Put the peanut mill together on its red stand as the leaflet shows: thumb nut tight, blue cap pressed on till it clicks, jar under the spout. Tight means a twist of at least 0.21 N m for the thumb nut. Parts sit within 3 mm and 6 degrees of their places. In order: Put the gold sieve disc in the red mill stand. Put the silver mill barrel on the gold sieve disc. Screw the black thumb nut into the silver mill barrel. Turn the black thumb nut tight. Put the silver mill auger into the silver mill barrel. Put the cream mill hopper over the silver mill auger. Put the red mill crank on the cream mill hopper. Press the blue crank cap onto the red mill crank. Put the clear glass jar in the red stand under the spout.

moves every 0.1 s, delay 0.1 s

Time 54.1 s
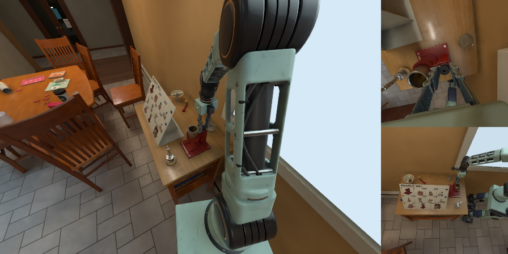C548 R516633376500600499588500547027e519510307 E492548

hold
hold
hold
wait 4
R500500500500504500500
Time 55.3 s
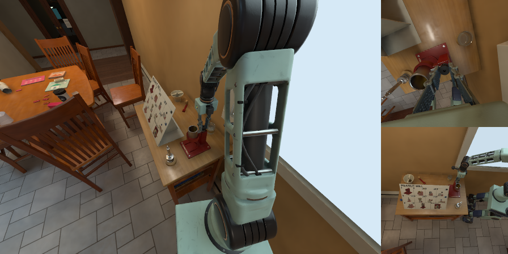C548 R516633376500600499595500533026e518510307 E492548

R500500500500515500500
R500500500500516500500
R500500500500516500500
R500500500500515500500
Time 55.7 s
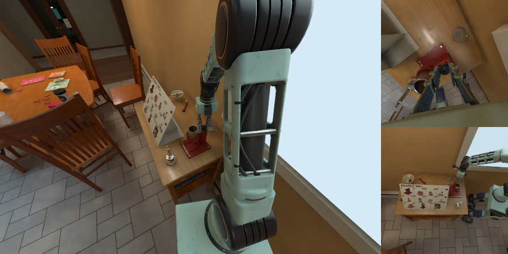C548 R516633376500600499600500510026e517510307 E492548

R500500500500515500500
R500500500500515500500
R500500500500515500500
R500500500500515500500
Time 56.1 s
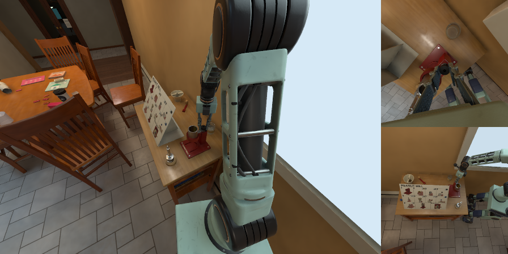C548 R516633376500600499599500487026e516510307 E492548

R500500500500515500500
R500500500500515500500
R500500500500515500500
R500500500500515500500
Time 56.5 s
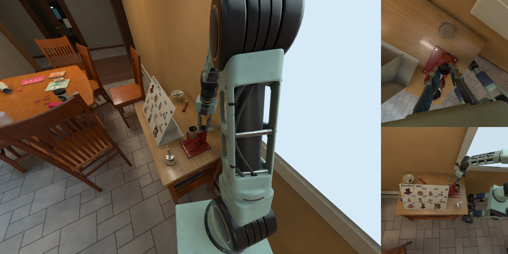C548 R516633376499600499594500467026e515510306 E492548

R500500500500516500500
R500500500500512500500
hold
hold
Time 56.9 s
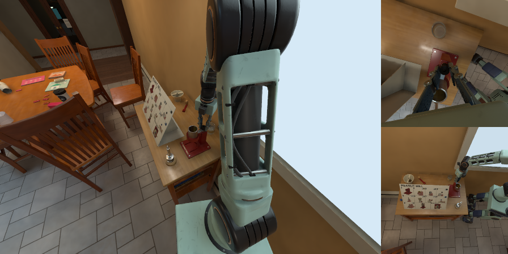C548 R516633376499600499585500448026e514510306 E492548

R499500500500503500500
R500500500499516500500
R500500500499530500500
R500500500500536499500
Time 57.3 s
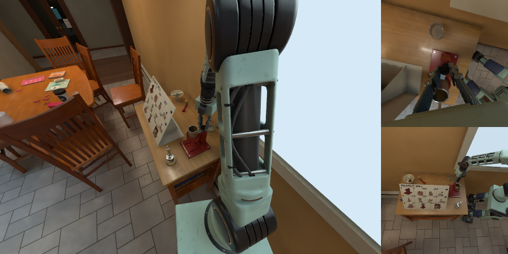C548 R516633376499600499579500439026e513510306 E492548

R500500500500537499500
R500500500500537500500
R500500500500538500500
R499500500499537500500
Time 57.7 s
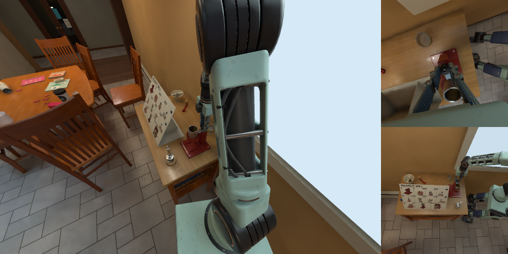C548 R516633376499600500535500406026e510511306 E492548

R499500500499537500500
R499500500500537500500
R500500499500537500500
R500500499499537500500
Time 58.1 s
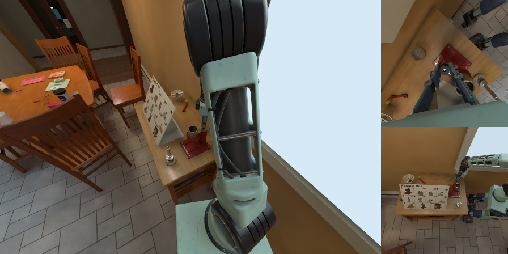C548 R515633376499600500479500402026e506511306 E492548

R500500499499537500500
R499500499500537500500
R499500499499537500500
R499500500499538500500
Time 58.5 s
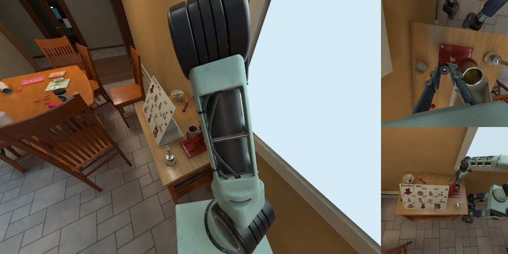C548 R515633376499600500431500428026e502512305 E492548

R500500500500537500500
R500500500500537500500
R500500500499537500500
R499500500499537500500
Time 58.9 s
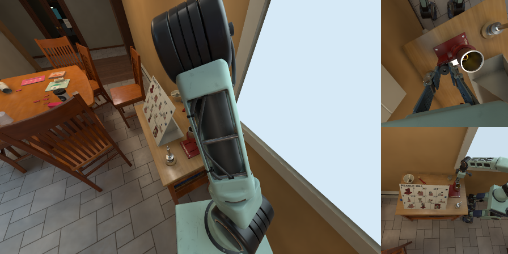C548 R515633376499600500401499484026e496515306 E492548

R499500500500532500500
R500500500500522500500
R500500500500516500500
R500500500500514500500
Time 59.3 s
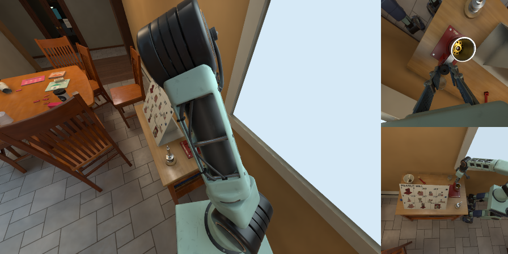C548 R515633376499600500403499523026e492516306 E492548

R500500500500511499500
hold
hold
hold
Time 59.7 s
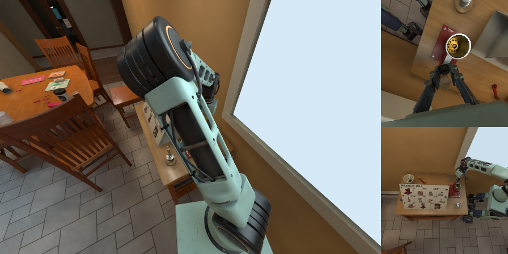C548 R515633376500600501407499538026e484521306 E492548

R500500500500500500515
hold
hold
hold
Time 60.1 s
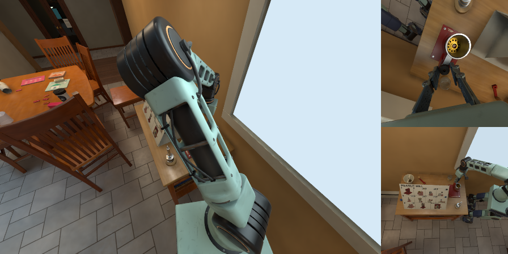C548 R515634376499600500407499538039e484521306 E492548

hold
hold
R500500500500489500500
R501500500500465500500
R501500500500447500500
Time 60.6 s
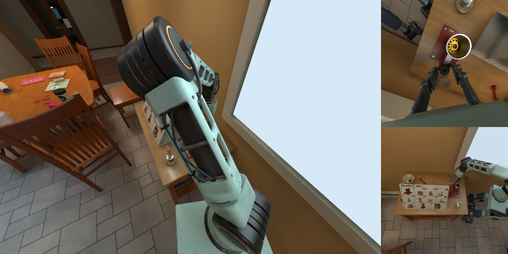C548 R515634376500600500405499532041e485520306 E492548

R500500500500441501500
R499500501500441501500
R500499501500441500500
R500499500501441500500
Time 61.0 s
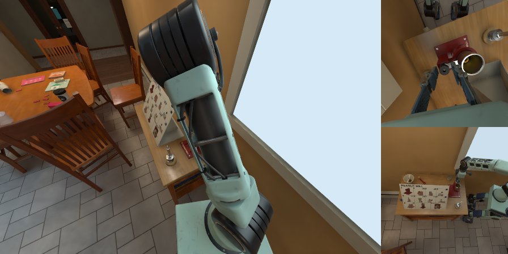C548 R515634376499600500413499450041e494516306 E492548

R500500500501441501500
R500500500500441501500
R500500500500442500500
R500500500500441500500
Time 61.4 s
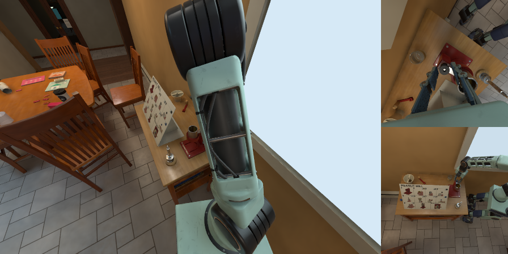C548 R515634376499600499485499401041e502513306 E492548

R501500500500441500500
R500500500500440501500
R500500500500441501500
R500500500500452500500
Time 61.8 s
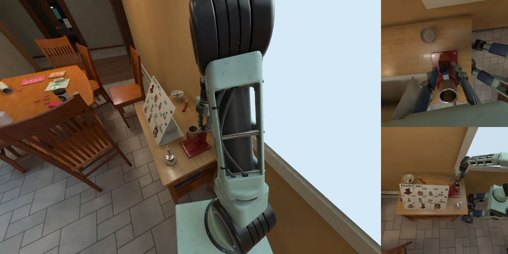C548 R515634376499600499567499426041e509511306 E492548

R500500500500475500500
hold
hold
hold
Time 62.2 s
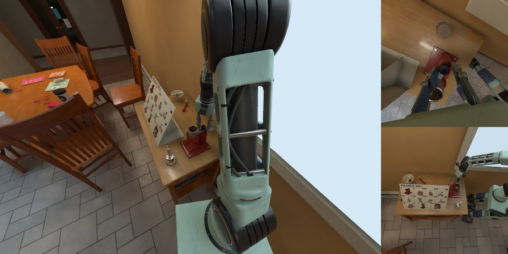C548 R516634376500600499593500463041e512511307 E492548

hold
R500500500500500500460
hold
hold
hold
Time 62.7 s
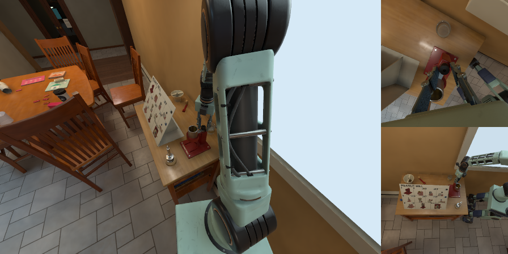C548 R516634376500600499593500463028e512511307 E492548

hold
hold
hold
hold
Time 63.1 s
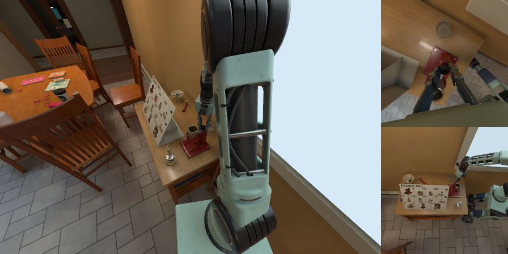C548 R516634376500600499593500463026e512511307 E492548

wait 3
R500500500500508500500
R500500500500524500500
R500500500500535500500
R500500500500539500500
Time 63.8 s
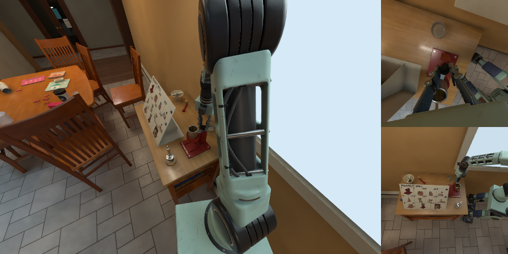C548 R516634376499600499581500442026e511511306 E492548

R500500500500539500500
R500500500500540500500
R500500500500540499500
R500500500500539499500
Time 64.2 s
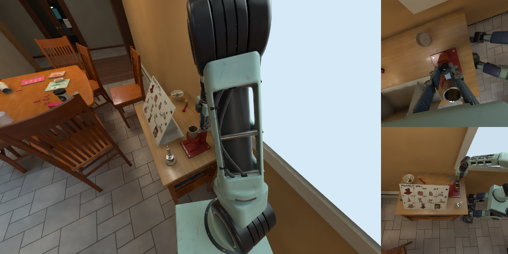C548 R515634376499600499535500406026e508511306 E492548

R500500500500539500500
R500500500499540500500
R500500500499540500500
R500500500500540500500
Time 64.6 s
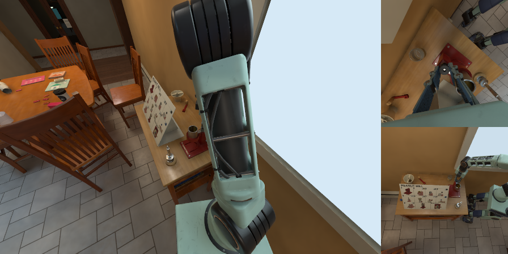C548 R515634376499600500476499403026e503512306 E492548

R500500500500539500500
R500500500499539500500
R500500500499539500500
R500500500499539500500
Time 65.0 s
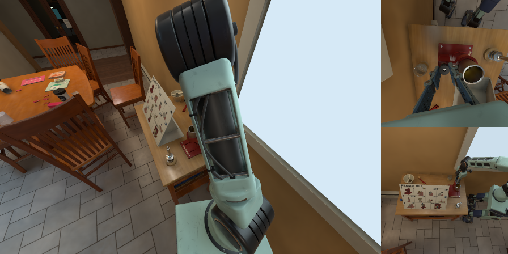C548 R515634376499600500426499433026e499514306 E492548

R500500500499540500500
R500500500499539500500
R500500500500540500500
R500500500500538500500
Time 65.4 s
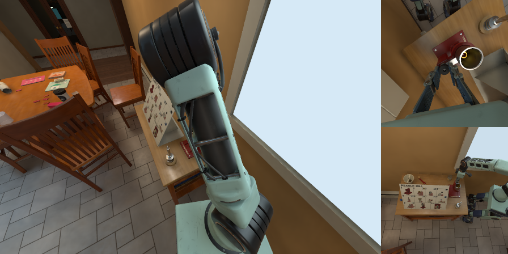C548 R515634376499600500401499487026e493516306 E492548

R500500500499533500500
R500500500499527500500
R500500500500519500500
R500499500500510500500
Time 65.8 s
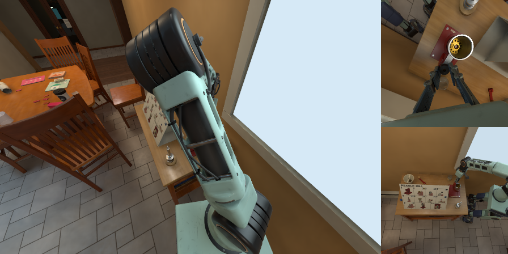C548 R515634376499600500406499533026e488519306 E492548

hold
hold
R500500500500500500515
hold
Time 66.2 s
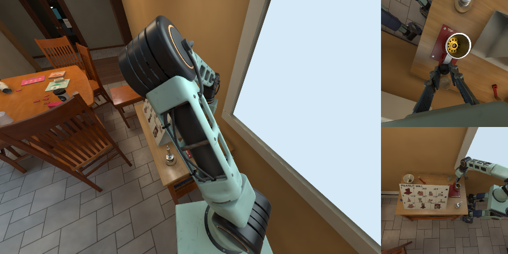C548 R515634376499600500407499538026e484521306 E492548

hold
hold
hold
hold
R500500500500489500500
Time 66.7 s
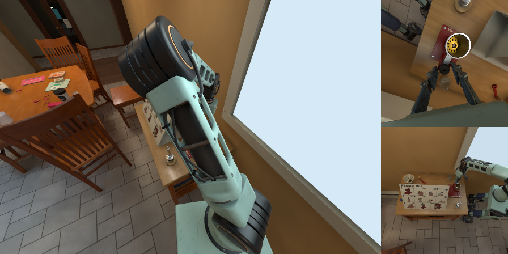C548 R515634376499600501407499538041e484521306 E492548

R500500499500465500500
R501500500500447500500
R500500500500442501500
R500500500500441501500
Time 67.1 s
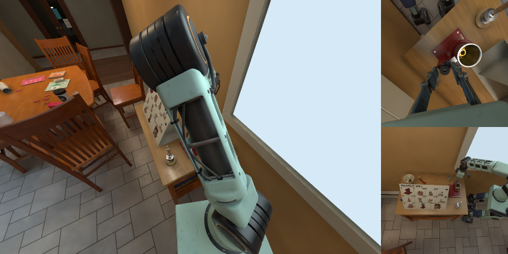C548 R515634376499600500404499472041e492517306 E492548

R500499500500440500500
R500499500501440500500
R499500500500441501500
R500500500500441501500
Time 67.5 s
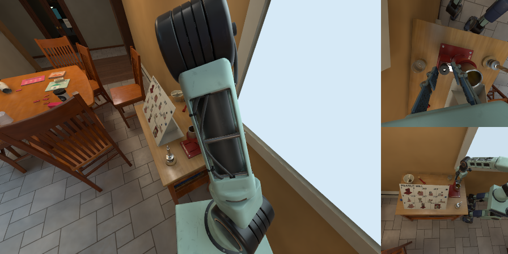C548 R515634376499600499463499407041e501513306 E492548

R500500501500441500500
R500499500500441500500
R500500500500442501500
R500500500500442501500
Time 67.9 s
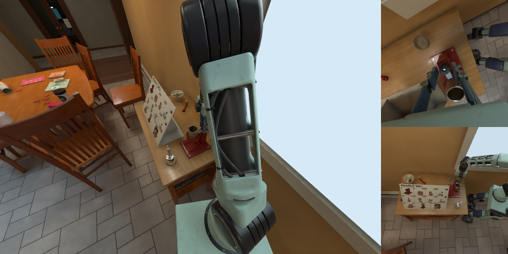C548 R515634376500600498549499413041e508512307 E492548

R500500500500440501500
R500500500500452500500
R500500500500475500500
hold
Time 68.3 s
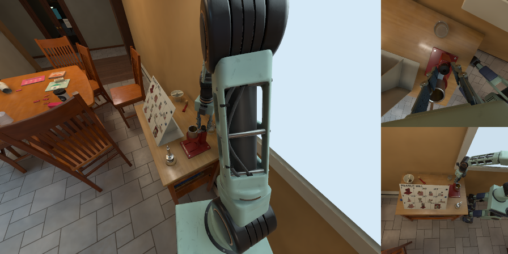C548 R516634376501600498592499461041e512511307 E492548

hold
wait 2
R500500500500500500460
hold
hold
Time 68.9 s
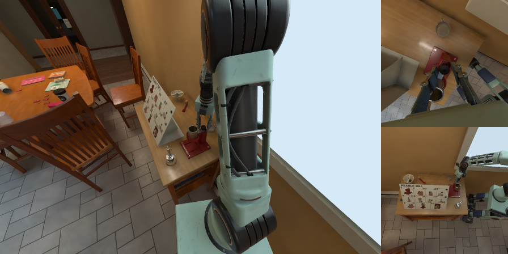C548 R516634376500600498593499462038e512511307 E492548

hold
hold
hold
hold
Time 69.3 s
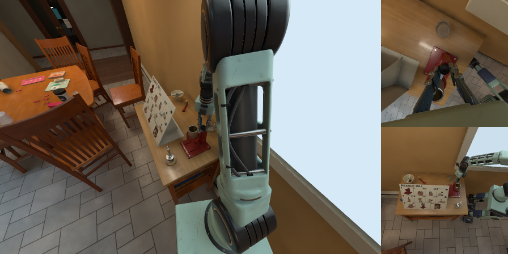C548 R516634376500600498593499462026e512511307 E492548

hold
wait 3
R500500500500508500500
R500500500500523500500
R500500500500535500500
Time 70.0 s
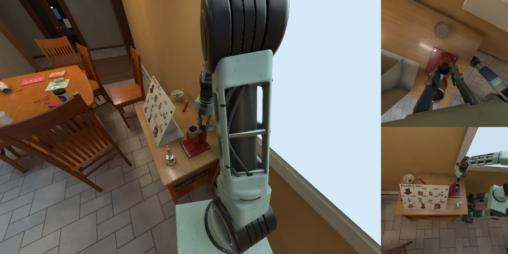C548 R516634376500600498588499453026e512511307 E492548

R500500500500539500500
R500500500500539500500
R500500500500539500500
R500500500500539499500
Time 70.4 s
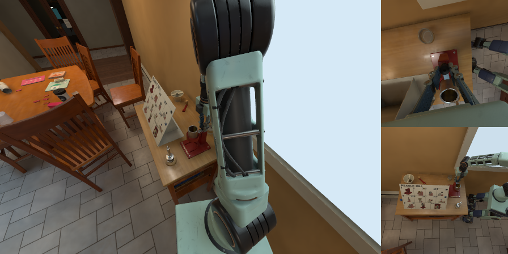C548 R515634376499600499542499409026e508511307 E492548

R500500500500540499500
R500500500500540500500
R500500500500540500500
R500500500500539500500
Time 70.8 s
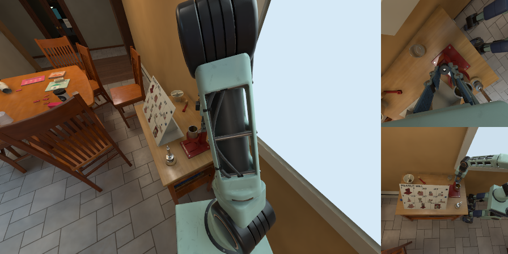C548 R515634376499600499490499400026e505512306 E492548

R500500500499539500500
R500500500499539500500
R500500500500539500500
R500500500499540500500
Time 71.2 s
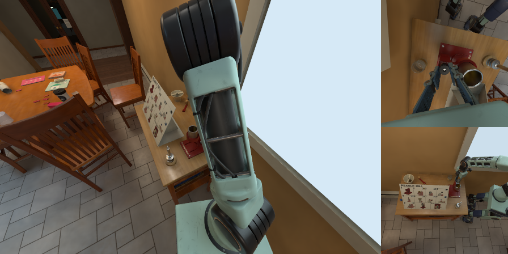C548 R515634376498600500431499428026e499514306 E492548

R500500500499540500500
R500500500500540500500
R500500500500539500500
R500500500499540500500
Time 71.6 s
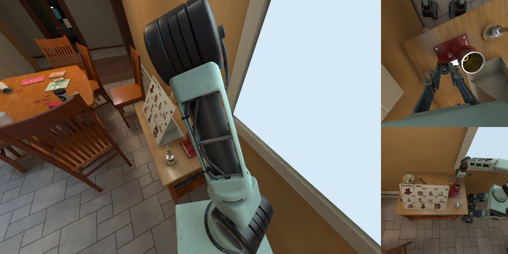C548 R515634376499600500404499472026e495515306 E492548

R500500500499539500500
R500500500500533500500
R500500499500527500500
R500500500500520500500
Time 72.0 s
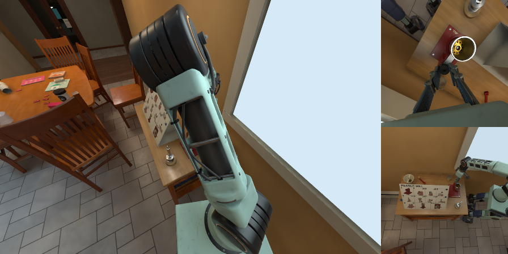C548 R515634376499600501405499530026e488518306 E492548

R500500500500510500500
hold
hold
R500500500500500500515
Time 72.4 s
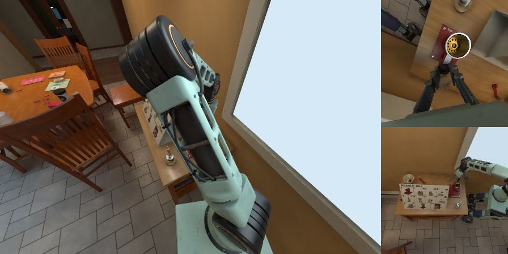C548 R515634376499600501408499538026e485521306 E492548

hold
hold
hold
hold
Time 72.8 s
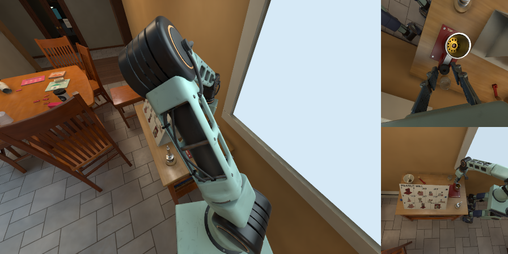C548 R515634376499600501408499539041e484521306 E492548

hold
R500500500500489500500
R500500500500465500500
R501500500500447500500
R500500500500442500500
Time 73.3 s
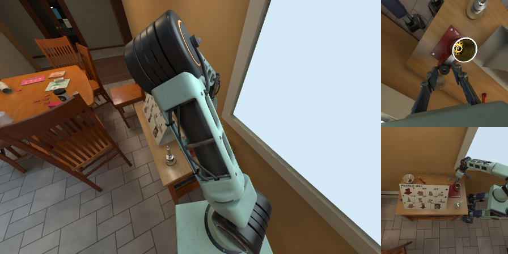C548 R515634376499600500400499505041e487519306 E492548

R500500500500441501500
R500499500500441501500
R500499500501440501500
R499500499501441500500
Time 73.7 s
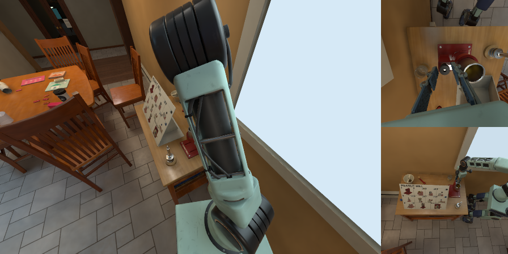C548 R515634376498600499434498425041e497515307 E492548

R500500500500441500500
R500500500500441500500
R500500500500440501500
R500500500500440500500
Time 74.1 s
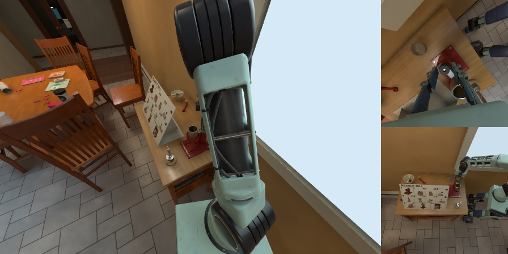C548 R515634375499600498528499404041e506512307 E492548

R500500501500441500500
R500499500500441501500
R500499500500452501500
R500500500500475500500
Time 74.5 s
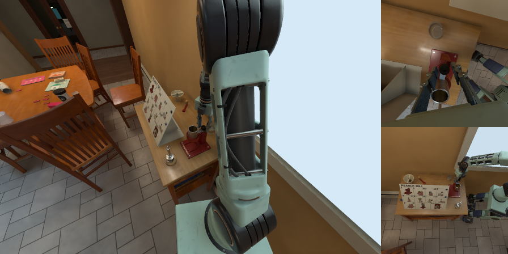C548 R516634376500600498586499450041e511511307 E492548

hold
hold
hold
R500500499500500500500
hold
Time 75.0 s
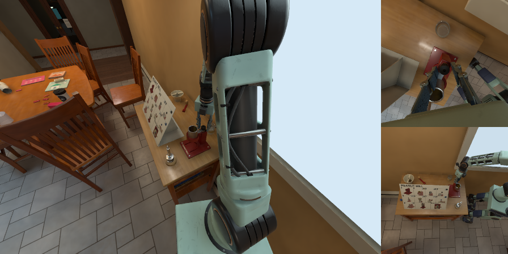C548 R516634376501600498592499461041e512511307 E492548

R500500500
hold
R500500500500500500460
hold
hold
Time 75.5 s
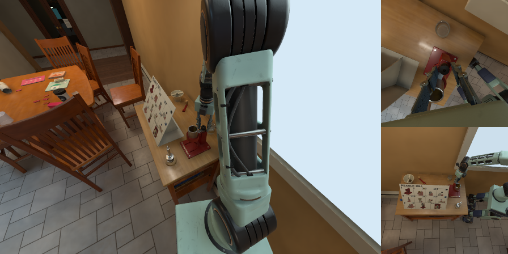C548 R516634375501600499592499462037e512511307 E492548

hold
hold
R500500500
hold
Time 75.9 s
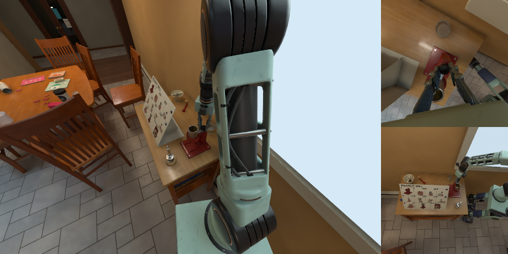C548 R516634375501600499592499462026e512511307 E492548

hold
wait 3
R500500500500508500500
R500500500500523500500
R500500500500535500500
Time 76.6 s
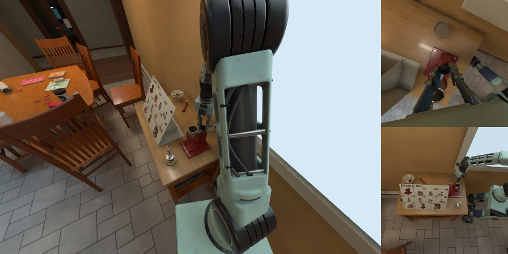C548 R516634375500600499588499453026e512511307 E492548

R500500500500540500500
R500500500500539500500
R500500500499540500500
R500500500499540500500
